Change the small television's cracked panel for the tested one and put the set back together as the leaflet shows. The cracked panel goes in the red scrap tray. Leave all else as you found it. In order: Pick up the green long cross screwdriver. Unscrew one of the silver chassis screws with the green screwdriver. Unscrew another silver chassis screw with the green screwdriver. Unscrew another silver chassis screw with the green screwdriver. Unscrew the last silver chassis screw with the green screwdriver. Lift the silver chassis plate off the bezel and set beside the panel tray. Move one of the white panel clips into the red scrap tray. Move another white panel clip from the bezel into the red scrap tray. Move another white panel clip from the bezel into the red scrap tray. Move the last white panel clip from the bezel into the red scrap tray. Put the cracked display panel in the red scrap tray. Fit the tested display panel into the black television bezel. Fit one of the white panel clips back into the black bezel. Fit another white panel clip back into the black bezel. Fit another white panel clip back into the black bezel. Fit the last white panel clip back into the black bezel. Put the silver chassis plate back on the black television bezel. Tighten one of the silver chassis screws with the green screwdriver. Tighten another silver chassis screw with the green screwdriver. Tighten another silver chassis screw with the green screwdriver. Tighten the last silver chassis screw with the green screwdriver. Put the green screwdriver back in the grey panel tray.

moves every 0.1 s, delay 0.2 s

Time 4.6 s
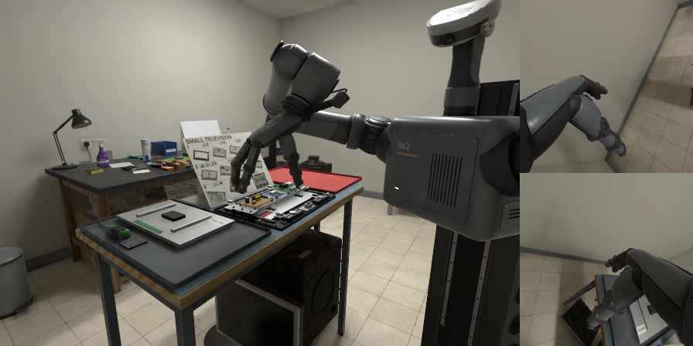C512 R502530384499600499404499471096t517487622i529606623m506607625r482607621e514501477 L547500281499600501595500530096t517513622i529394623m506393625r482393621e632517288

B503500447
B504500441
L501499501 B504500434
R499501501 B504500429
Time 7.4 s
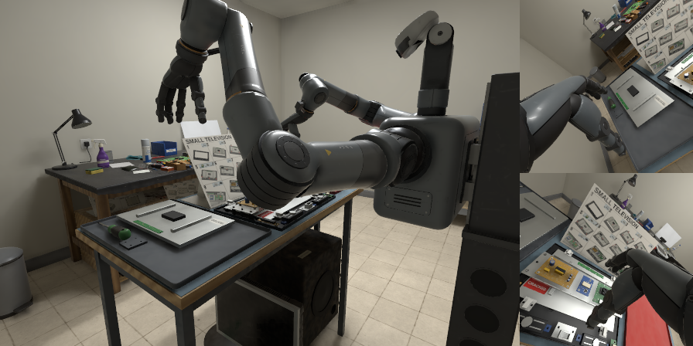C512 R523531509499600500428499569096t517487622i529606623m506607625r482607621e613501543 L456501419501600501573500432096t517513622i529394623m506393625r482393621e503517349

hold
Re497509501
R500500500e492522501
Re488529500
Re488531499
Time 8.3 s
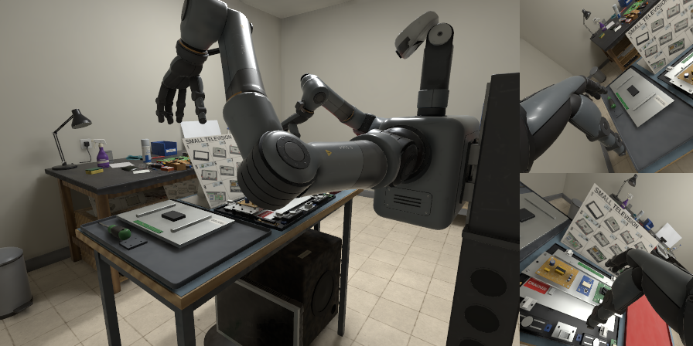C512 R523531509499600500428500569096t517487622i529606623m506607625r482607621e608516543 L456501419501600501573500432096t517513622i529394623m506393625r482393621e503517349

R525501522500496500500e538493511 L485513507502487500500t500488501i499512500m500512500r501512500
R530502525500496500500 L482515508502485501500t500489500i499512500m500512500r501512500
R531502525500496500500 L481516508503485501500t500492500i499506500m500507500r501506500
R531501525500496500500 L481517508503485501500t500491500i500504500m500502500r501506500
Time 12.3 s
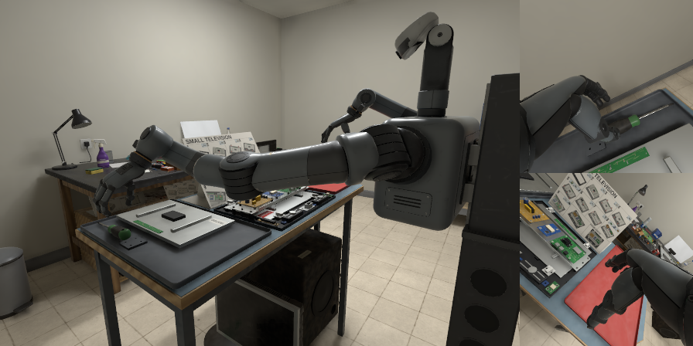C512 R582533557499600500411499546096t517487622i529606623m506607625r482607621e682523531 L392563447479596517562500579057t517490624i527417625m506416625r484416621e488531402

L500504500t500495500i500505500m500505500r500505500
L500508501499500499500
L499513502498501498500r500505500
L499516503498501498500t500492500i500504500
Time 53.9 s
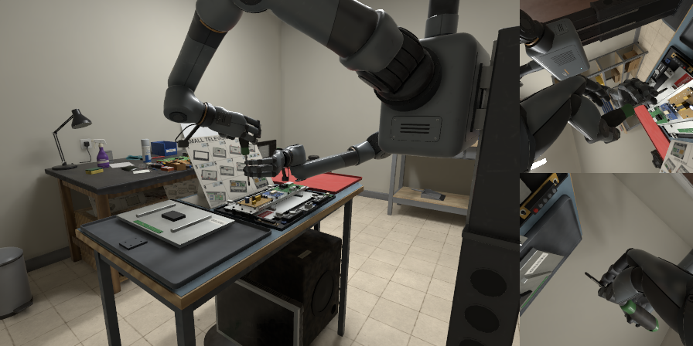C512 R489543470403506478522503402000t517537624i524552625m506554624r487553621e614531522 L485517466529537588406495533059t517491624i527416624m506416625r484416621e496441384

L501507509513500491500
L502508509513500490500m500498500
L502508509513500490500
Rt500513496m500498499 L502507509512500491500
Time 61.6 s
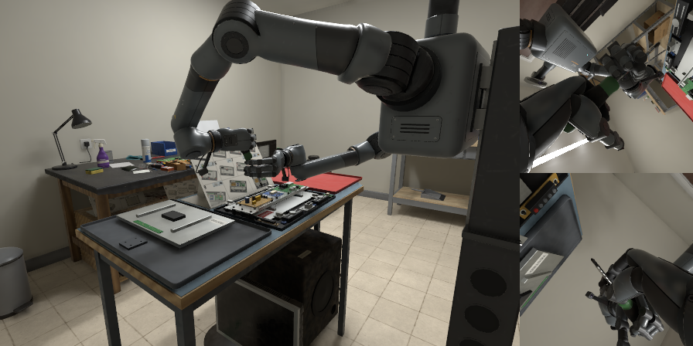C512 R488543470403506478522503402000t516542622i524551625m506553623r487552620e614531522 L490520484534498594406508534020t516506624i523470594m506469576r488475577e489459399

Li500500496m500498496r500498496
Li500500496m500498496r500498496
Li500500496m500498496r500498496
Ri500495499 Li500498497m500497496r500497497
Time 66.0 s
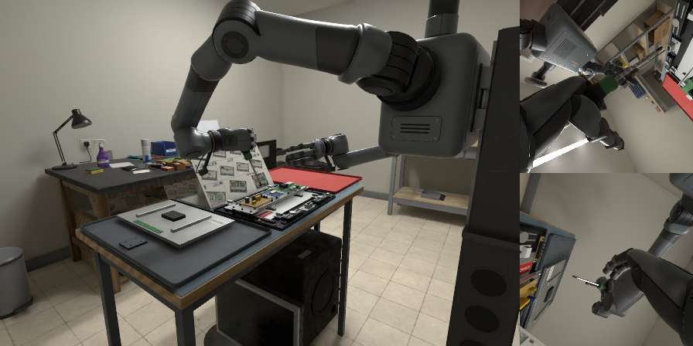C512 R525537489403523500496481402063t516507623i527586625m506586625r484586621e656524529 L490520484534498594406508534025t516506624i524464572m506464569r487463559e489459399

R525492519490512491500
R526491520491512491500
R527490520491512491500
R527491520490512491500
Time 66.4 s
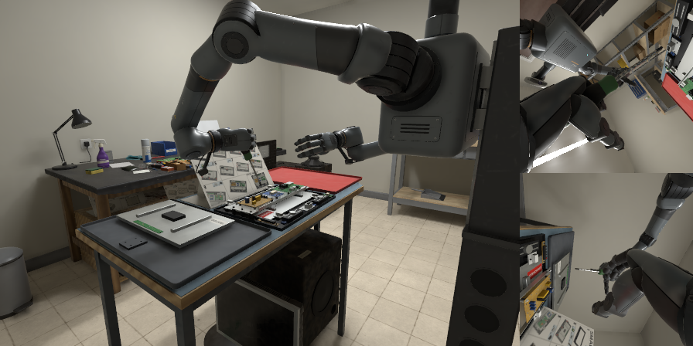C512 R536534498408537513475469408063t516507623i527586625m506586625r484586621e670516528 L490520484534498594406508534025t516506624i524464572m506464569r487463559e489459399

R526492521491512492500
R526493524491512492500
R526495525491512491500
R527498526491511491500
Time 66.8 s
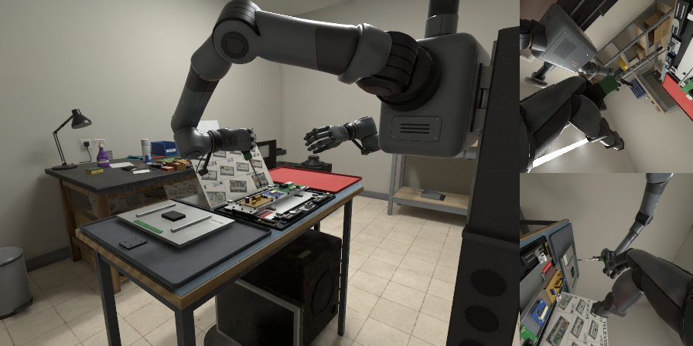C512 R548531508417551522455462419063t516507623i527586625m506586625r484586621e683505525 L490520484534498594406508534025t516506624i524464572m506464569r487463559e489459399

R529499528491511492500
R529501531491512492500
R529503533491512491500
R529505537492512491500
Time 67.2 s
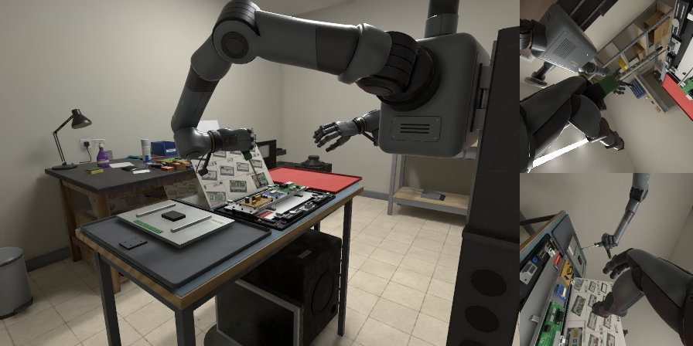C512 R561530520429565527437458434063t516507623i527586625m506586625r484586621e694491519 L490520484534498594406508534025t516506624i524464572m506464569r487463559e489459399

R530506539492512491500
R532506540491512491500e508477488
R533505540491512491500e508483488
R533505539492512491500e506488490
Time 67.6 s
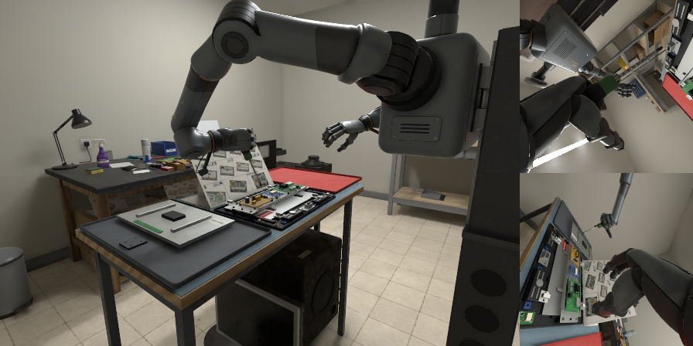C512 R574533535444578528422460452063t516507623i527586625m506586625r484586621e699477513 L490520484534498594406508534025t516506624i524464572m506464569r487463559e489459399

R532506538491512491500e503491494
R530506537491512491500e502493497
R530506537491511491500e500496500
R530506538491511491500e499498502
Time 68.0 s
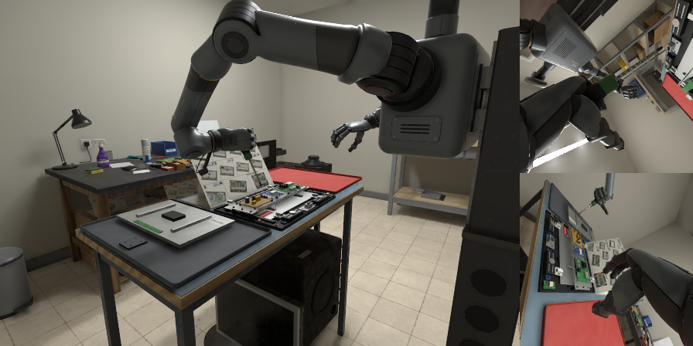C512 R589535551460588525410466472063t516507623i527586625m506586625r484586621e702472509 L490520484534498594406508534025t516506624i524464572m506464569r487463559e489459399

R531506539491512491500e497501504
R531505538491512491500e497503505
R531505537491511491500e496504507
R532505537491511491500e494504509
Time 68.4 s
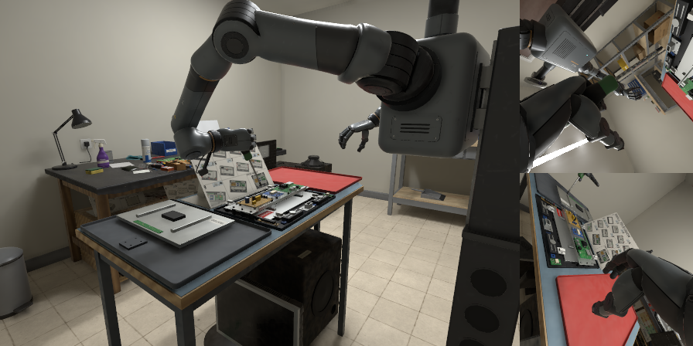C512 R603538568476595518403477493063t516507623i527586625m506586625r484586621e701471510 L490520484534498594406508534025t516506624i524464572m506464569r487463559e489459399

R532506538491512491500e492504511
R529506536491511491500e489504515
R525506534492509492500e486498517
R518505527495507494500e486491515
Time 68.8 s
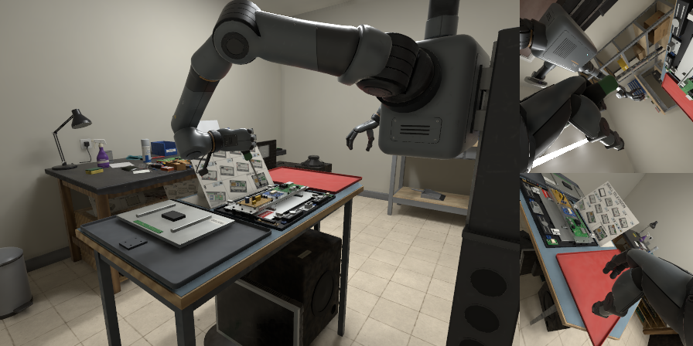C512 R617541584491599507401490512063t516507623i527586625m506586625r484586621e699473514 L490520484534498594406508534025t516506624i524464572m506464569r487463559e489460399

R511504518497505496500
R505501510498503498500 L500499499
hold
hold
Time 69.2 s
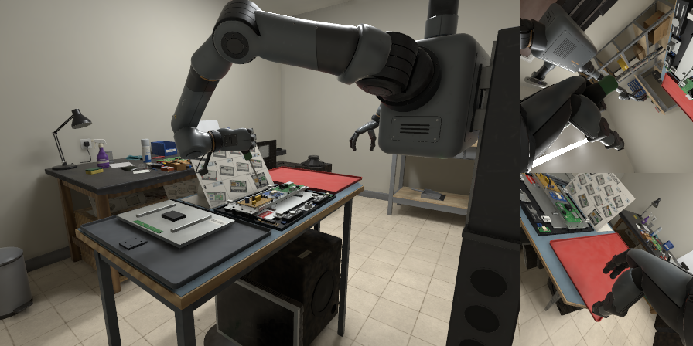C512 R625543594499600499402499522063t516507623i527586625m506586625r484586621e693471520 L490520484534498594406508534025t516506624i524464572m506464569r487463559e489459399

hold
L502504502499502503500
L503508504498504506500
L505511506497506509500
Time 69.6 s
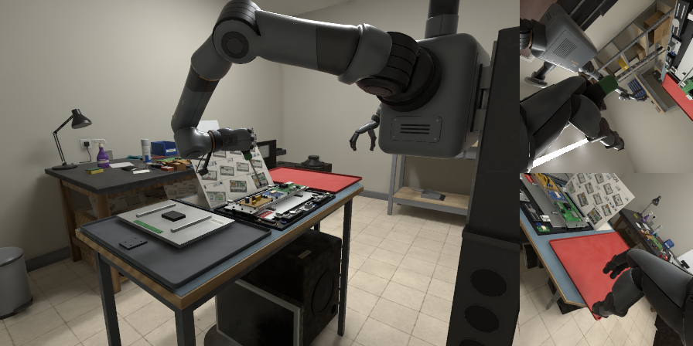C512 R625543594499600499402499522063t516507623i527586625m506586625r484586621e692470521 L490520484534499594406508534025t516506624i524464572m506464569r487463559e489459399

L508514507496507511500
L509515508495507512500
L508515509495508512500
L508515508496508512500
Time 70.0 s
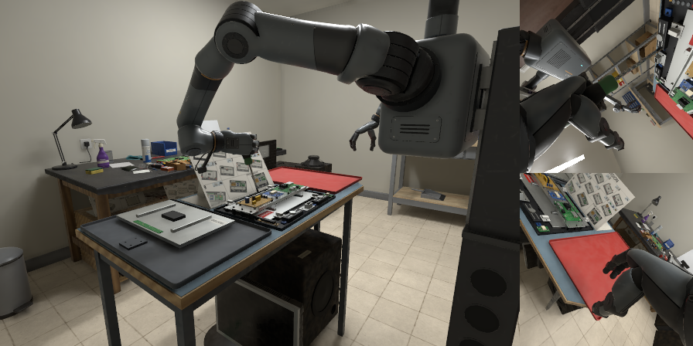C512 R625543594499600499402499522063t516507623i527586625m506586625r484586621e692470521 L493526486542508590410496543025t516506624i524464572m506464569r487463559e489459404

L508515507496508512500
L508514507496508511500
L507513506496509510500
L506512502498510506500
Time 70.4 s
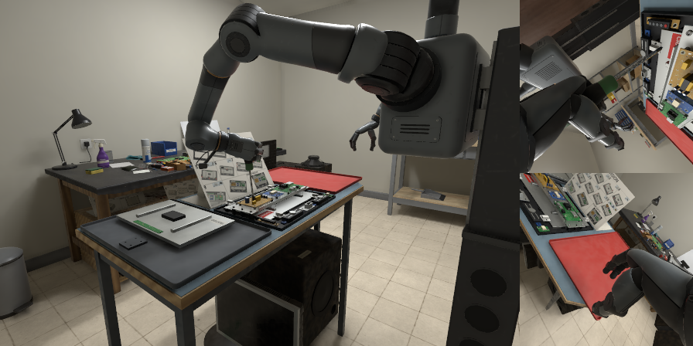C512 R625543594499600499402499522063t516507623i527586625m506586625r484586621e692470521 L497533490551522583418484554025t516506624i524464572m506464569r487463559e491457411

L505511499499512502500
L504510496499513500500e504511521
L503509496500513500500e507510524
L503509497500512500500e508510523
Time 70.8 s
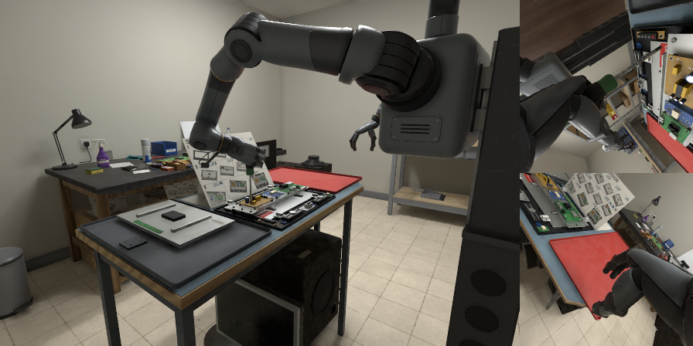C512 R625543594499600499402499522063t516507623i527586625m506586625r484586621e692470521 L500539490562528573429480568026t516506624i524464571m506463568r487463559e492459419

L504508497500511500500e507510520
L504506497500509500500e506507515
L503505498500506500500e505505511
hold
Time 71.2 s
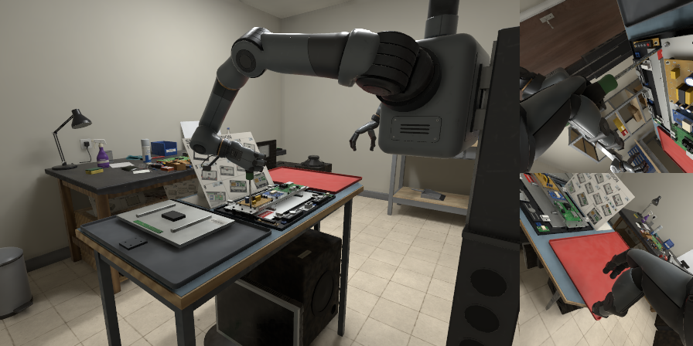C512 R625543594499600499402499522063t516507623i527586625m506586625r484586621e692470521 L502543488574527561442480579026t516506624i524464571m506463568r487463559e495463429

L500500499500501501500
hold
hold
L500500501
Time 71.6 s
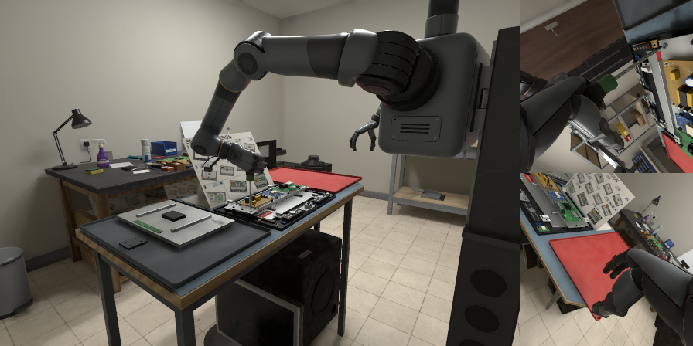C512 R625543594499600499402499522063t516507623i527586625m506586625r484586621e692470521 L502544487577528558446479581026t516506624i524464571m506463568r487463559e497464432

L500501501501500500500
L500502500
L500503500
L501503500
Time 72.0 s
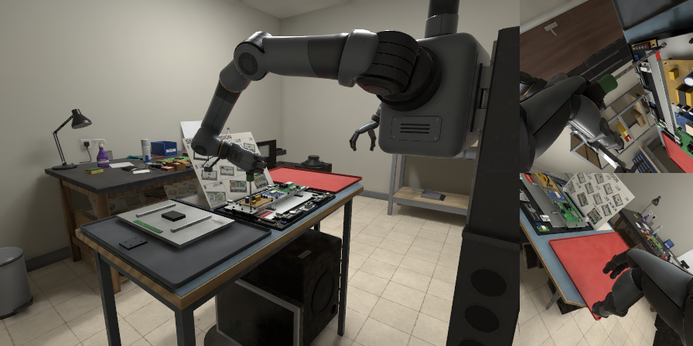C512 R625543594499600499402499522063t516507623i527586625m506586625r484586621e692470521 L502544488577527558446479581026t516506624i524464571m506463568r487463559e497464432

L501503500
hold
hold
L499501500
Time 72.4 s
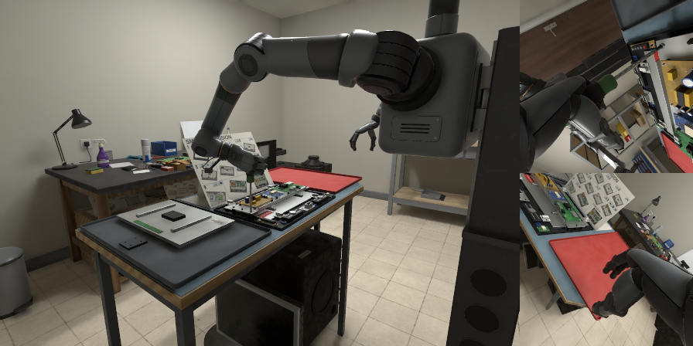C512 R625543594499600499402499522063t516507623i527586625m506586625r484586621e692470521 L502545488577527558446479581026t516506624i524464571m506463568r487463559e497465432

hold
hold
L499501501501496500500
L497502502501491500500
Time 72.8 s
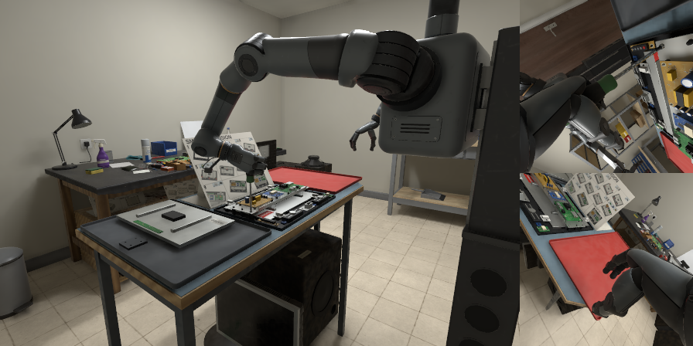C512 R625543594499600499402499522063t516507623i527586625m506586625r484586621e692470521 L502545488576528558446479581026t516506624i524464571m506463568r487463559e497465432

L495501503500486499500
L494501504500483499500
L494501504501481500500
L493501504501481500500
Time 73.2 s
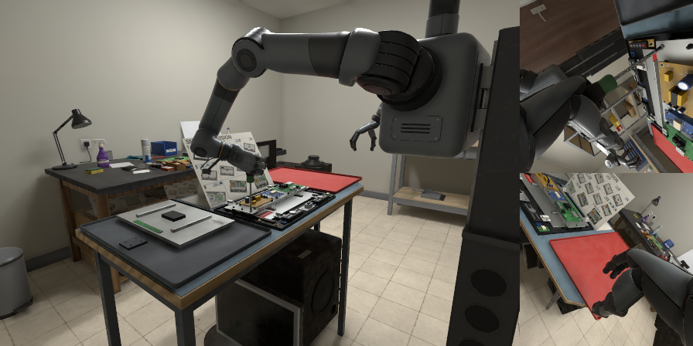C512 R625543594499600499402499522063t516507623i527586625m506586625r484586621e692470521 L501545490566528569434479572026t516506624i524464571m506463568r487463558e496463429

L493500504501481500500
L493499503500481500500
L492499503500481499500
L492499503501481499500
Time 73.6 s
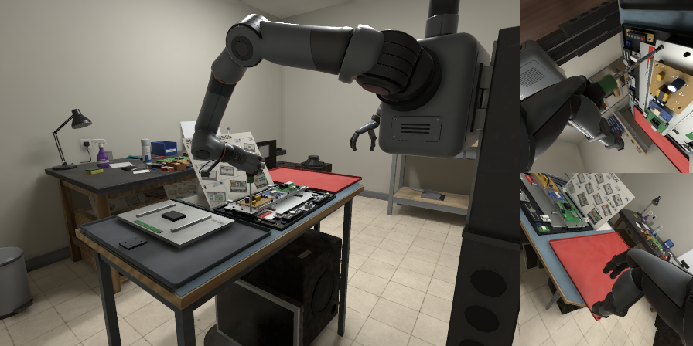C512 R625543594499600499402499522063t516507623i527586625m506586625r484586621e692470521 L497545492544528586416478550026t516506624i524464571m506463568r487463558e493458422

L492500502500481500500
L492500501500482500500e497494477
L493500501500482500500e496497473
L493500501500481500500
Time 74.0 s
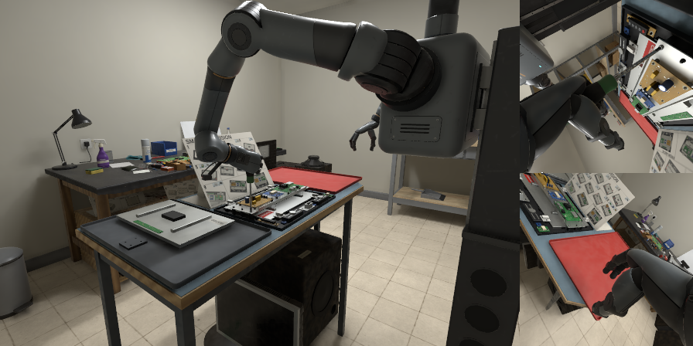C512 R625543594499600499402499522063t516507623i527586625m506586625r484586621e692470521 L492545494517528594405478524026t516506624i524464571m506463568r487463558e492454414

L493500500500481501500
L492501498500482501500e497502472
L492501498500482500500e497506470
L492501498500481500500e498508472
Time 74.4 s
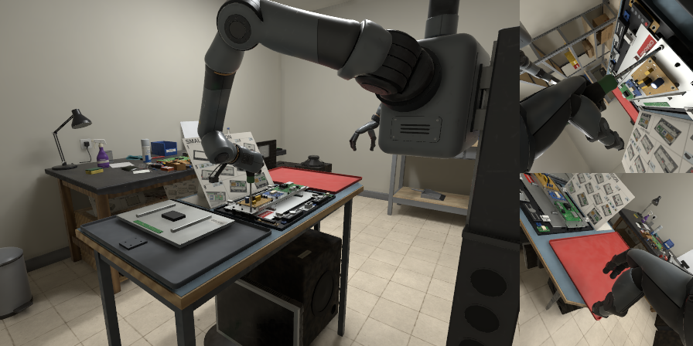C512 R625543594499600499402499522063t516507623i527586625m506586625r484586621e692470521 L488545494490528596403478496026t516506624i524464571m506463568r487463558e491453403

L492500498501481500500e498510472
L492499498501482500500e499511473
L492499497501482500500
R500500500 L493499497501481501500
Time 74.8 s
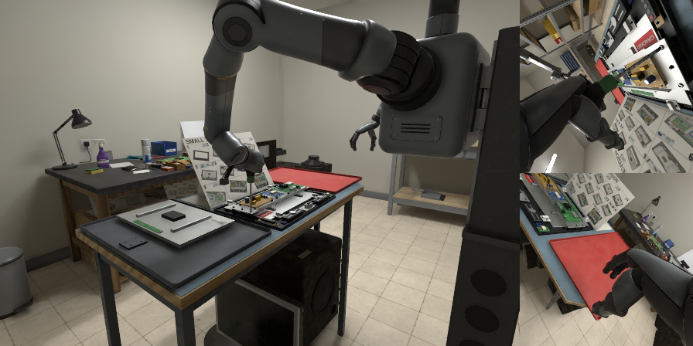C512 R625543594499600499402499522063t516507623i527586625m506586625r484586621e692470521 L483545493463528589408478469026t516506624i524464571m506463568r487462558e490456391

L494500496500481501500
L494500495500482500500
L494500495501482500500
L494500495501482500500e501519488
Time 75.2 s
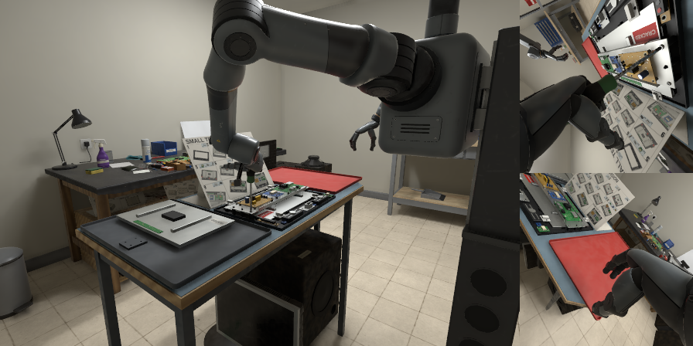C512 R625543594499600499402499522063t516507623i527586625m506586625r484586621e692470521 L479545491440528575420478444026t516506624i524464571m506463568r487462558e490463380

L494499495501482501500
L494499495501481501500
L495500494500481501500
L495499493500481501500
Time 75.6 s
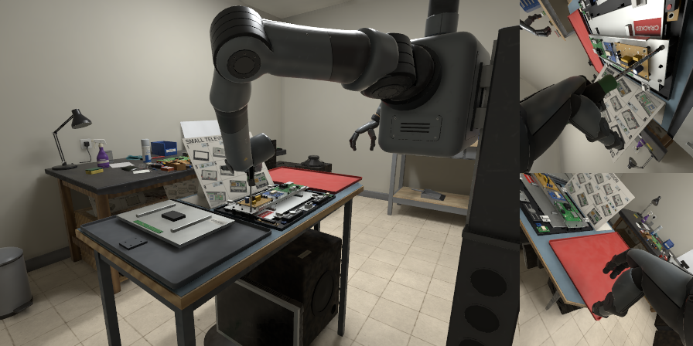C512 R625543594499600499402499522063t516507623i527586625m506586625r484586621e692470521 L476545488422528556438479424026t516506624i524464570m506463568r487462558e490471374

L496499493501480501500
L496499493500480501500e496503518
L498499493500481501500
L499499493500481501500
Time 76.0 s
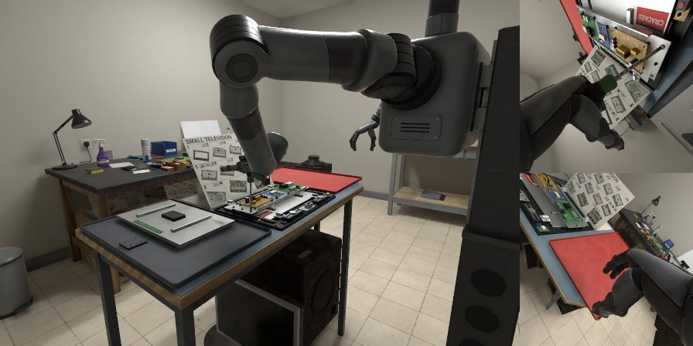C512 R625543594499600499402499522063t516507623i527586625m506586625r484586621e692470521 L474545484409528531462479410026t516506624i524463570m506463567r487462558e489472378

L499500495500487501500
hold
hold
L500500499500500501500
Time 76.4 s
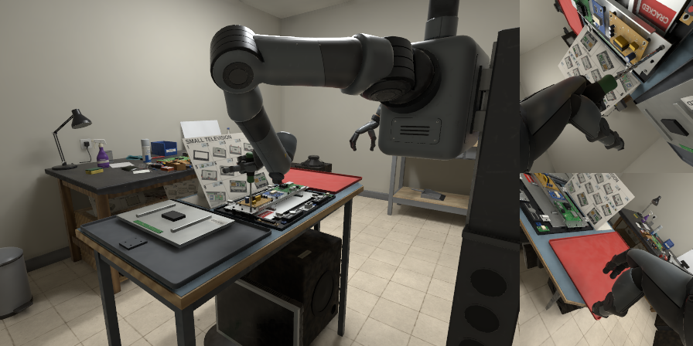C512 R625543595499600499402499522063t516507623i527586625m506586625r484586621e692471521 L473545480405528511482478404026t516506624i524463570m506463567r487462558e488475384

hold
L500500500500499501500
L499500497500493500500
L498500494500486500500
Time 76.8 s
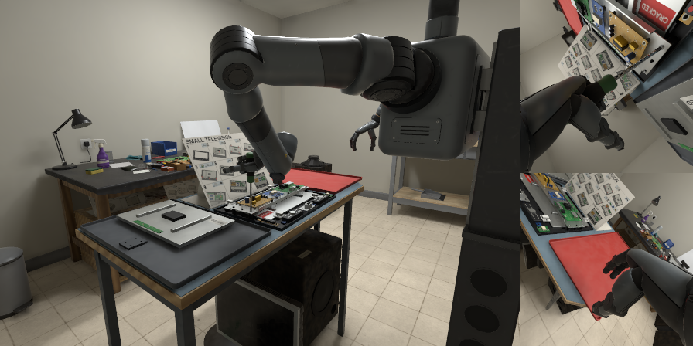C512 R625543594499600499402499522063t516507623i527586625m506586625r484586621e692471521 L473545480404528511483478404026t516506624i524463570m506463567r487462558e488475385

L499500493500482501500
L501500492499481501500
L502500492499481500500
L502500493500481500500e500510523
